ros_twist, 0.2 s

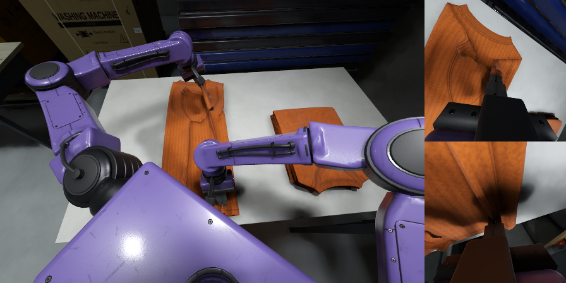R 200 61 23, -23 -38 -89, 62 -77 17, 3. L 552 410 110, 42 1 -91, 73 -60 33, 3. Base. Head 34 60. Camera 105 38 584, 41 28 -87, 56 -83 0

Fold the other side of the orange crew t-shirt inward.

right_twist: {linear: {x: 0.000, y: 0.000, z: 0.000}, angular: {x: 0.00, y: 0.00, z: 0.00}}
right_gripper: {position: 0.000}
left_twist: {linear: {x: -0.079, y: 0.088, z: -0.117}, angular: {x: -0.32, y: 0.07, z: 0.25}}
left_gripper: {position: 0.000}
cmd_vel: {linear: {x: 0.000, y: 0.000}, angular: {z: 0.00}}
head: {pan: 0.00, tilt: 0.00}
